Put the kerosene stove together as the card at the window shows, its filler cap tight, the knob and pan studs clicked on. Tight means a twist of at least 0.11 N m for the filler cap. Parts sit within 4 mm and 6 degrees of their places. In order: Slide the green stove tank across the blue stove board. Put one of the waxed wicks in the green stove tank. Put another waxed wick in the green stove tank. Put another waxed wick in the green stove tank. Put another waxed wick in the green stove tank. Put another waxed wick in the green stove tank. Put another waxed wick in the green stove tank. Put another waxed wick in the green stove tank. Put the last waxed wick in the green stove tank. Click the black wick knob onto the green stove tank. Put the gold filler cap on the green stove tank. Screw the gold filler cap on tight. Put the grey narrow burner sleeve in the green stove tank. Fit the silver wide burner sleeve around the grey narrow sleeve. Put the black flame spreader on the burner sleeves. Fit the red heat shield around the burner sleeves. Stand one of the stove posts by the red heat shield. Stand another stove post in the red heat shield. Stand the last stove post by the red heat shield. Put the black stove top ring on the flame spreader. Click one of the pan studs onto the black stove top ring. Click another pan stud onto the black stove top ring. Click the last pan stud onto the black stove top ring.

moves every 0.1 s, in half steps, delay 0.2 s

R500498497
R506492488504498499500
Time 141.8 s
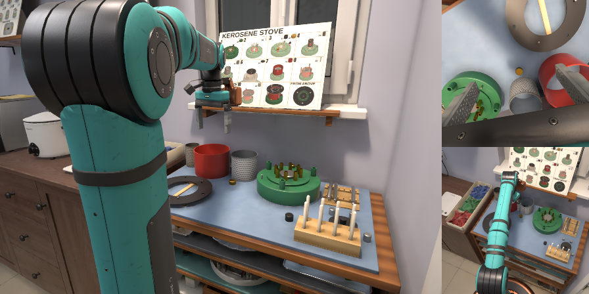C518 R492554453500600500422500563110

R516482472512494496500
R530466448521488491500
R543452425530482486500
R550442411535478483500
R554438404539478482500
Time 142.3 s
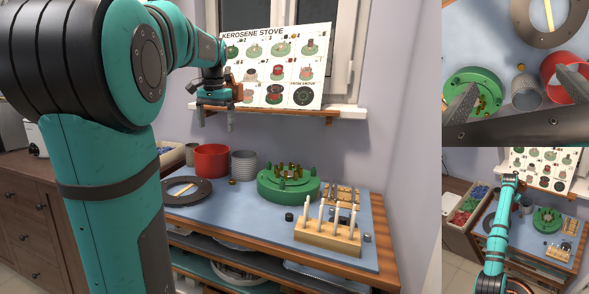C518 R494552450502600506420498560110

R556436404540478480500
R556436404541478482500
R554436406540476481500
R552436406540478481500
R548440412536480483500
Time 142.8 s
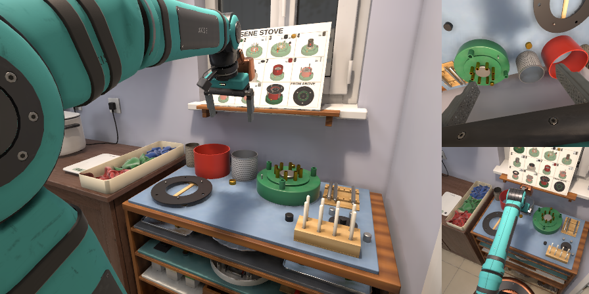C518 R507537427512592538410494543110

R543444420532482484500
R537450427528482484500
R535454434527484486500
R532458439525486487500
R529462445524488489500
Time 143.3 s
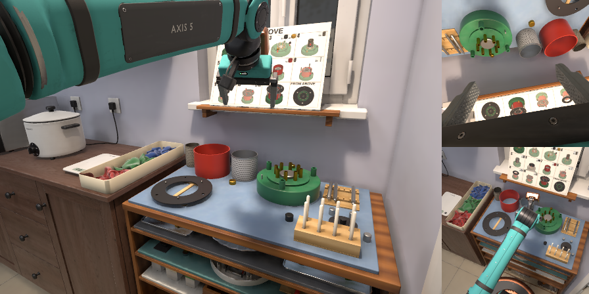C518 R517524409514577563404496526110

R524468454518490491500
R519474464514492492500
R514484480
hold
hold
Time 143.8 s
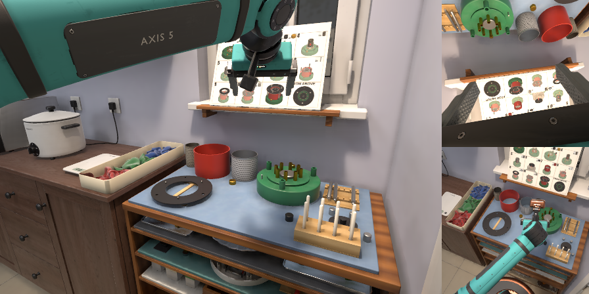C518 R523517398513564575401500517110

hold
hold
E502510
E507534
E513561
E516575
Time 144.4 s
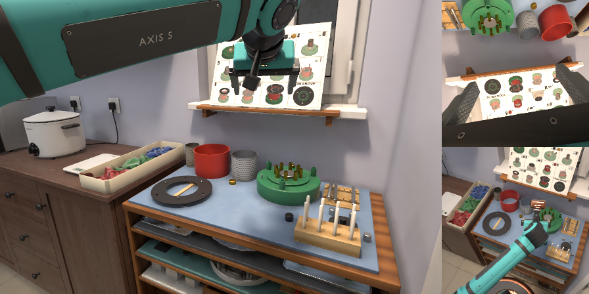C518 R524517397513564576401500517110

E514566
hold
hold
hold
hold
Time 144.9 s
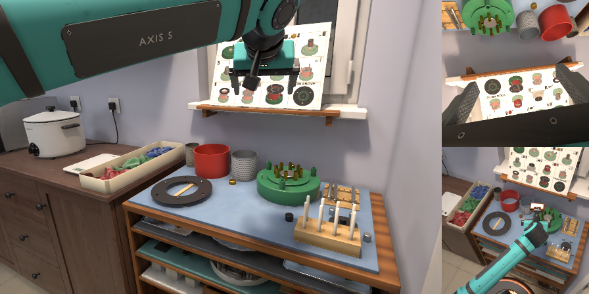C518 R524517397513564576401500517110

hold
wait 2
E500493
E500470
E500438
E500410
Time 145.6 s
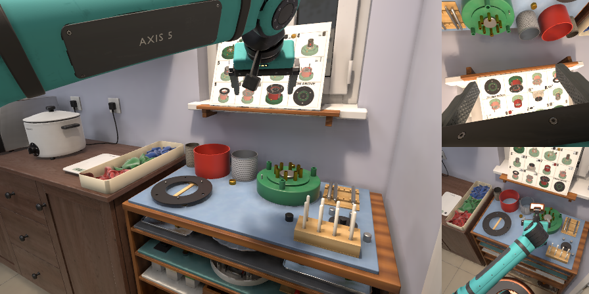C518 R524517397513564576401500517110

E500397
E500406
E500434
hold
hold
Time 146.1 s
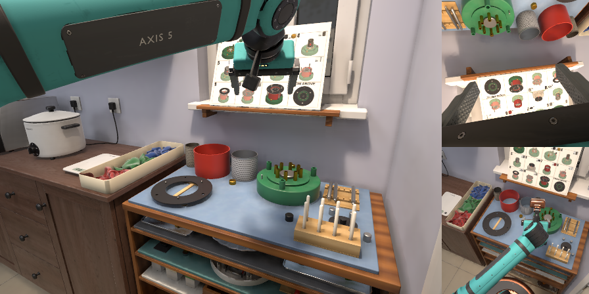C518 R524517397513564576401500517110

hold
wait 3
E500501
E500515
E500542
E500574
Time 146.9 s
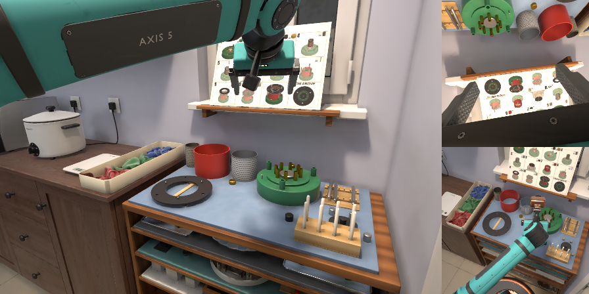C518 R524517397513564576401500517110

E500598
E500602
E500585
E500553
hold
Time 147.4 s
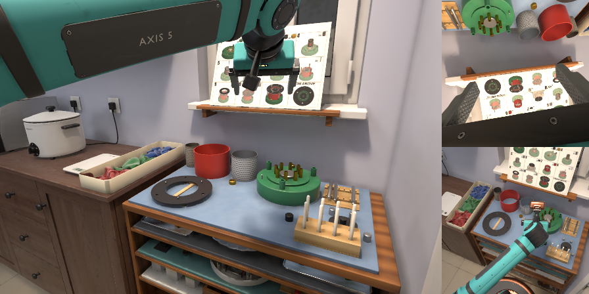C518 R524517397513564576401500517110

hold
hold
hold
hold
hold
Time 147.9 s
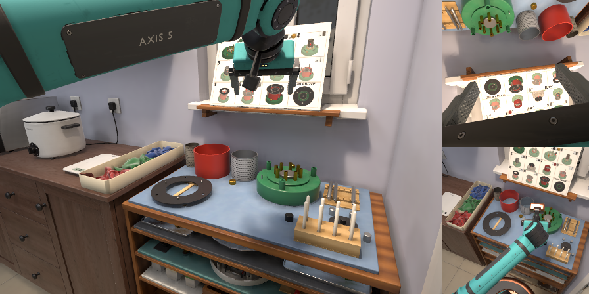C518 R524517397513564576401500517110

R509520515
R520542531498502502500
R531568551493506507500
R540582564490512510500
R544592571488516510500
R546596572486518509500
R543594570483518508500
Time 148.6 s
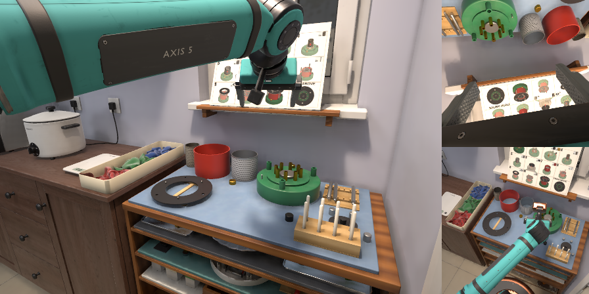C518 R528527405513567573402498520110

R544594571481516507500
R544594570483516507500
R544594570483514506500
R544594569484512502500
R542592570485510499500
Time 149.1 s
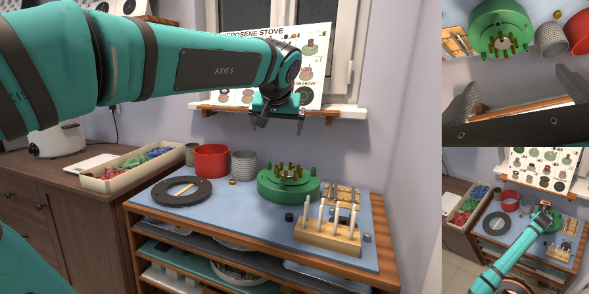C518 R537546420517576563406495532110

R542592571487508499500
R542590569488508498500
R541588567
R537584562495504498500
R527570549
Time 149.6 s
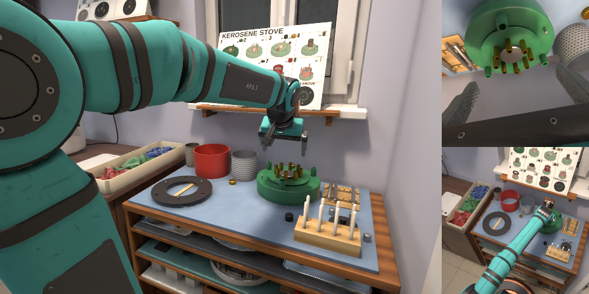C518 R548570438521584550409498541110

R517552536
R509528518
hold
hold
R499498498
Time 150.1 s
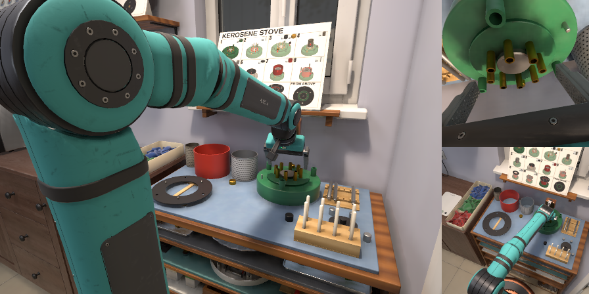C518 R554585448523585548410500543110

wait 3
R499496498
hold
R498496496
hold
hold
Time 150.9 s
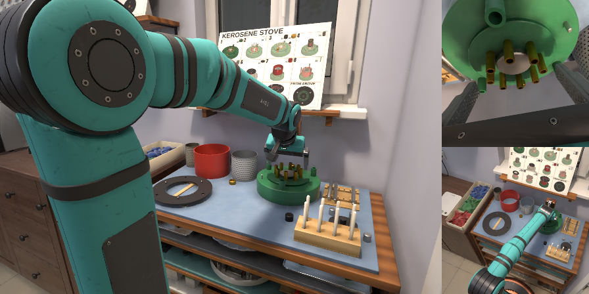C518 R555585449523585548410500543110

hold
R504516509
R510532520
R512544525
R511540523
R506524513
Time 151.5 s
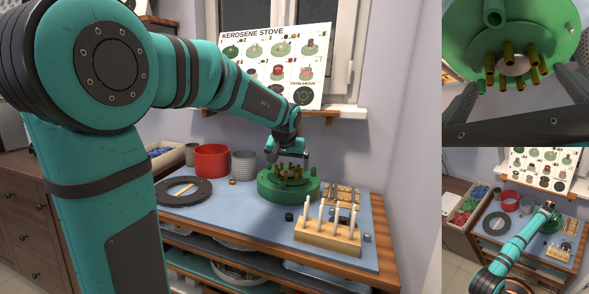C518 R555586449523585548410500543110

R503510505500500500477
hold
hold
hold
hold
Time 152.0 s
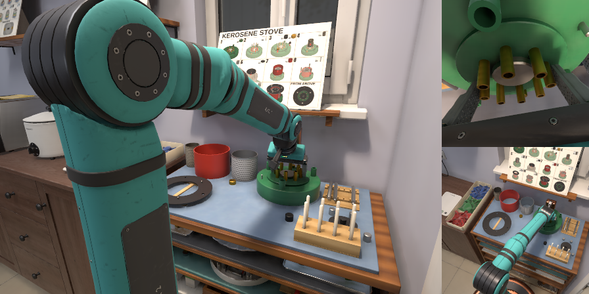C518 R557593453523585548410500543099

hold
R499494498
R499486498
R499478498
hold
R498480496
hold
R497482495
R498484496502500499500
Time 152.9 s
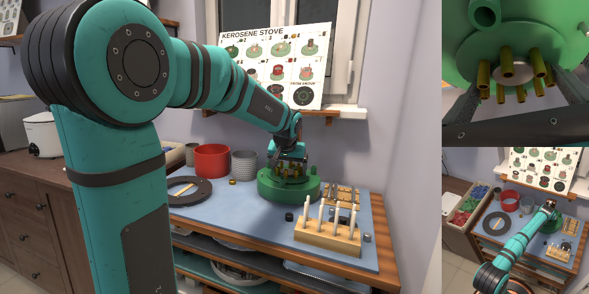C518 R557592453522585547410500543099

R496484495
R479488488
R460486477
R439486465
R426486460
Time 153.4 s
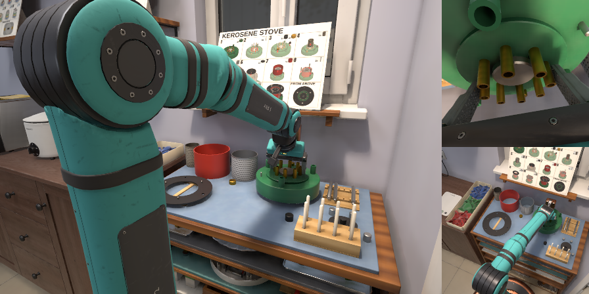C518 R555591452523585547410500543099

R418490455
R418490455
R418492453
R418492455
R418490455
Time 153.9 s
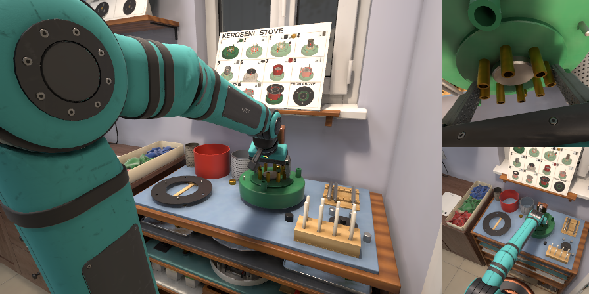C518 R539590443523585547410500543099

R422492458
R436496464
R452502474
R472508484
R485510492
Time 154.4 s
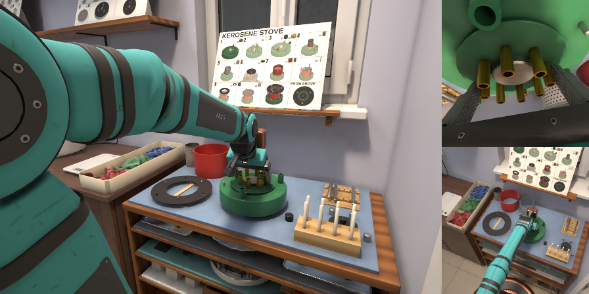C518 R522590435523585548410500543099

R493504495
R497498495
R498494496
hold
hold
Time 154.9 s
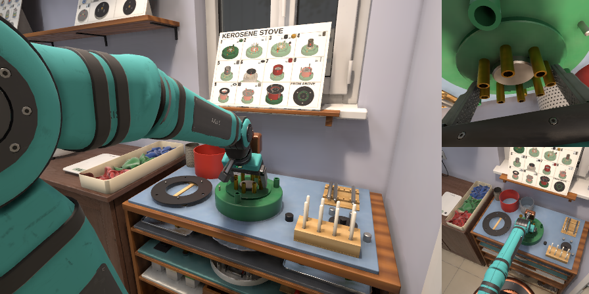C518 R520593433523585548410500543099

R500500500500500500514
hold
hold
R498498496
R496490491
R493478486
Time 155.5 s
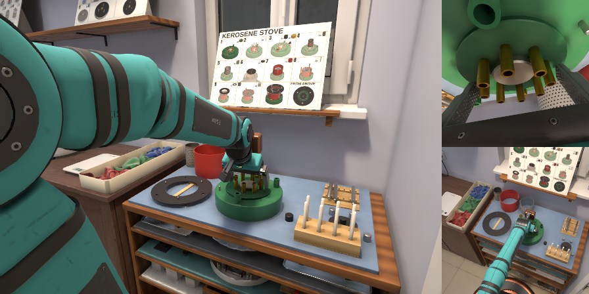C518 R520593434523585548410500543110

R490462478
R491452471
R502444459496504502500
R522440445489508505500
R547442433478518510500
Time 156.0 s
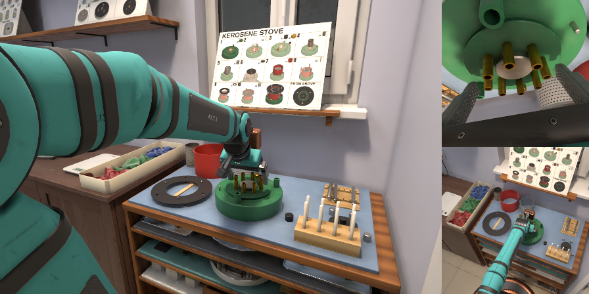C518 R518588430523585548410500543110

R569448423468526516500
R583458417460532524500
R591466414458536527460
R592478415459536529460
R592486416463534530460
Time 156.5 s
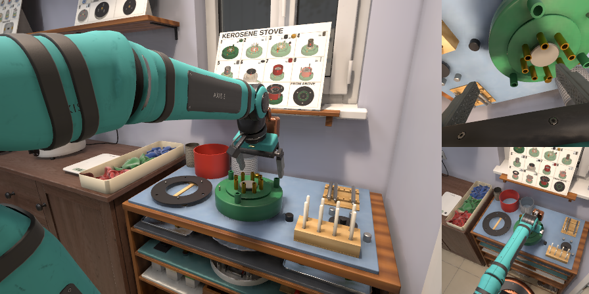C518 R529576416520593530417500555110

R589498423471526527460
R583508431478520520460
R564520450486512511477
R542528468
R519522485
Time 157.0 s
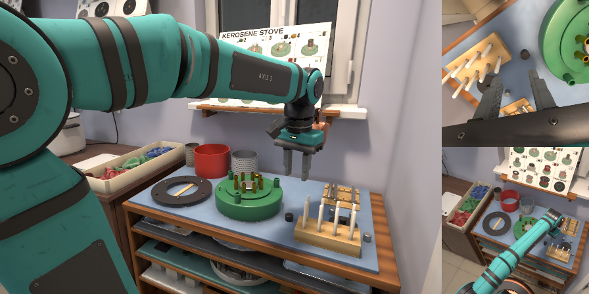C518 R549574398502600503431499573029

hold
hold
R499500499
hold
hold
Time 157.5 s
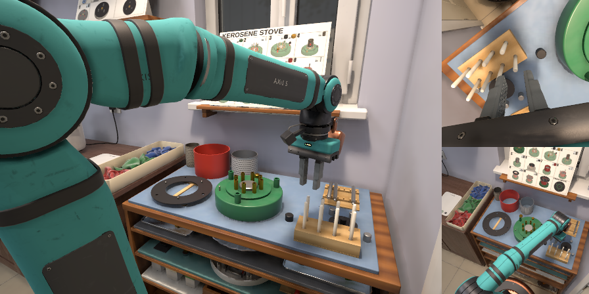C518 R554578394500600500433500574025

hold
R499520499
R499542499
R500554500
R500548500
R499530499
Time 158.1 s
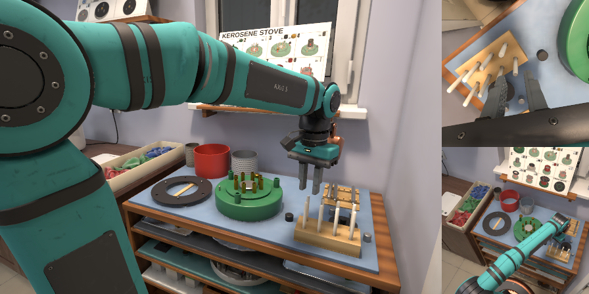C518 R554581394500600500433500574025

R499512499501500501474
hold
R499498499
hold
hold
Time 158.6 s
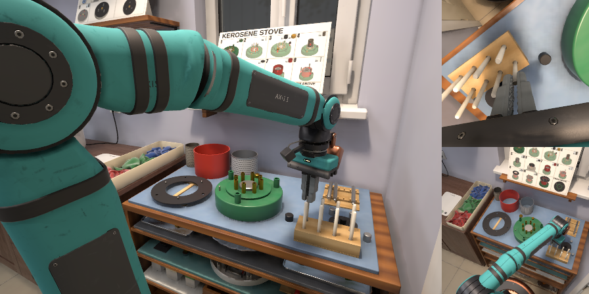C518 R554588394499600500433499574007

hold
R499496499
R499484499
R499470499
R499450499
R496436502500498500500
R482424514500496500500
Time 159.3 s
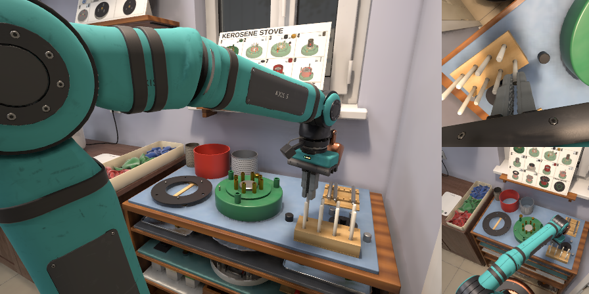C518 R554585394499600500433499574007

R463420532500492500500
R441424552500484500500
R426430565500476500500
R416438574500472500500
R411444578501468501500
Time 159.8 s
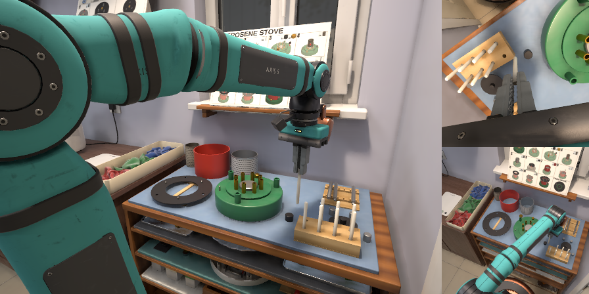C518 R548569401500600500428500570007

R411450581501466502500
R409456582501464502500
R408466585501466502500
R407474587501468502500
R410488587501472502500
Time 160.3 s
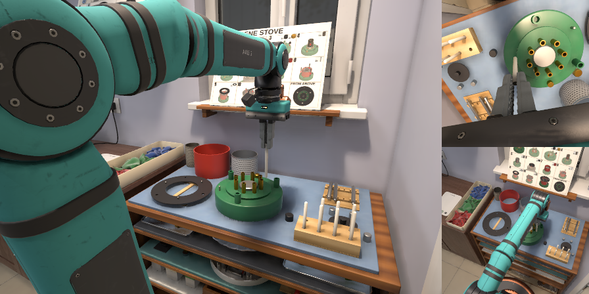C518 R528557419501600500413501549007

R418502579501476502500
R438520559501482502500
R460530536
R480526515501496502500
hold
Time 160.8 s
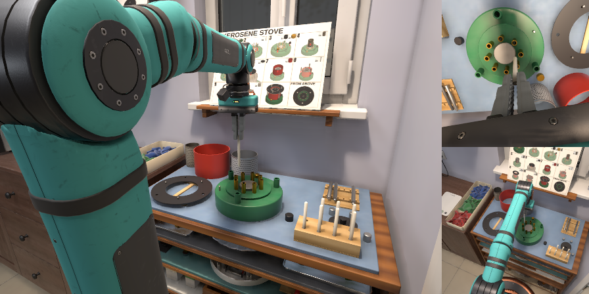C518 R511557436500600499405501532007

hold
hold
R500510500
R500522500
R500528500
R500526500
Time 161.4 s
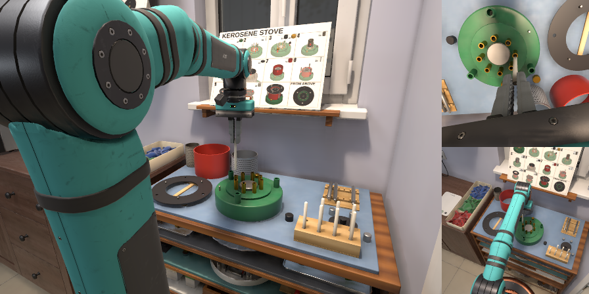C518 R509560437500600500405500531007

R499520498
R499516498
R499510498
hold
hold
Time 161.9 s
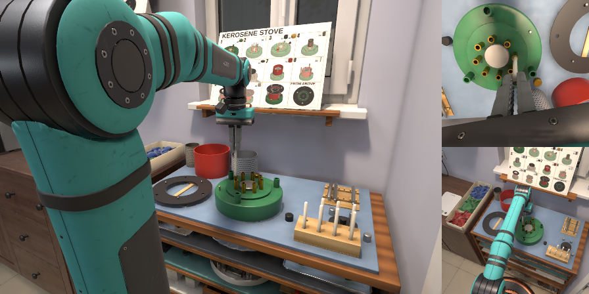C518 R509566437500600500405500531007

hold
R499534498
R499570498
R499598498
R499598498
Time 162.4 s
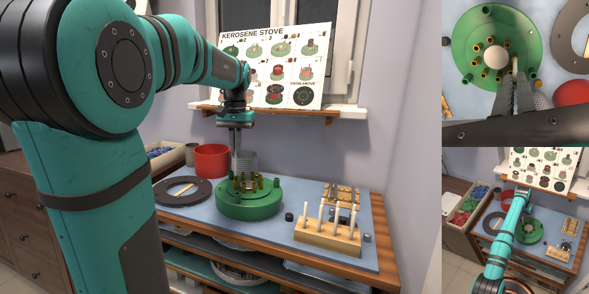C518 R509568437500600500405500531007

R499574496
R499546496
R497520499
hold
hold
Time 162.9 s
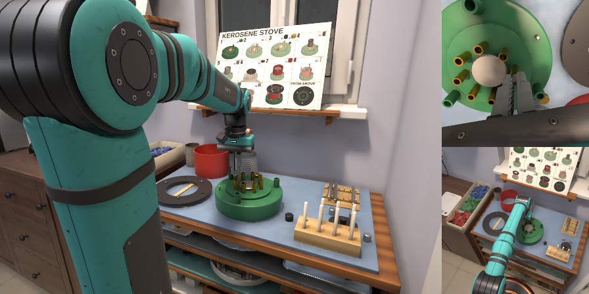C518 R509587437500600499405500531007

R499500498500500500515
hold
hold
R499494498
R499482498
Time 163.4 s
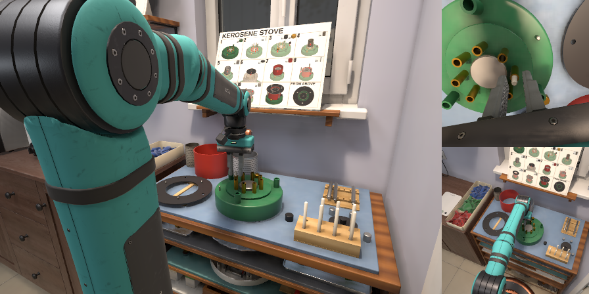C518 R509588437500600499405500531022

R501468497
R511450484
R527440466502502499500
R549440438502510499500
R567448417500520500504
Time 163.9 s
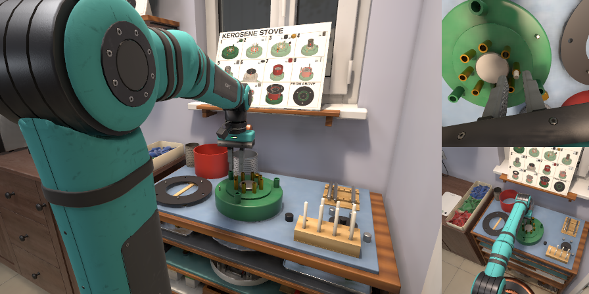C518 R510582436500600499405500531022

R578460403500530500500
R582468397500536500500
R583476395500538500500
R584484393499540498500
R584492394497540499500
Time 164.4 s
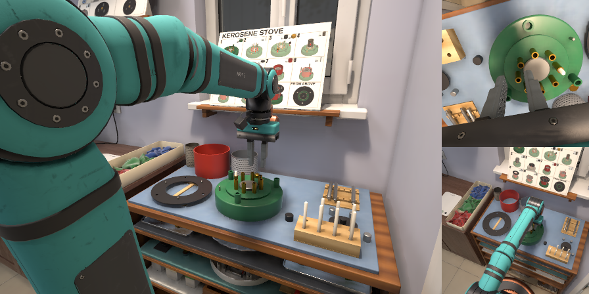C518 R526572417499600501413499549026

R582502393499538498500
R580512397499532498500
R571522405497524497500
R555532430497514497500
R536538454
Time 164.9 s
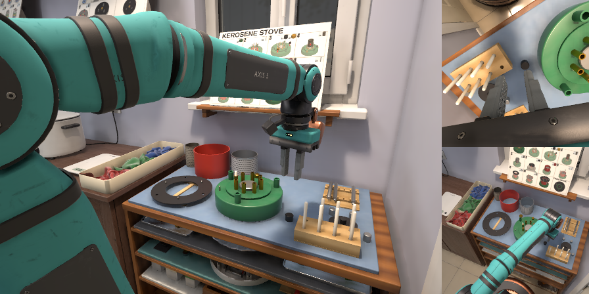C518 R544572394499600501430498571026

R516528477499502499500
hold
hold
hold
R499520499
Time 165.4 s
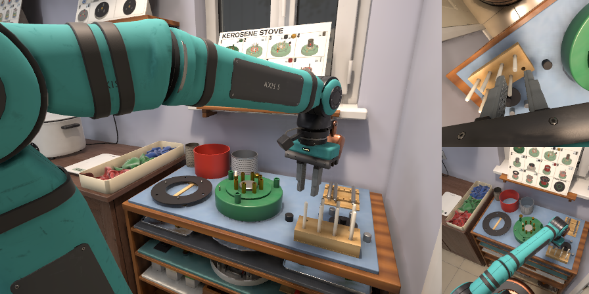C518 R550578386500600500433499574026

R499542499
R500556497
R500550497
R499530499
R497512497500500500474
hold
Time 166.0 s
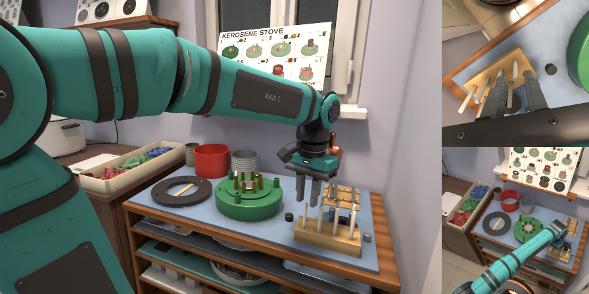C518 R551586386500600500433500574026

R499498499
hold
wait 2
R499496499
R499484499
R499468499
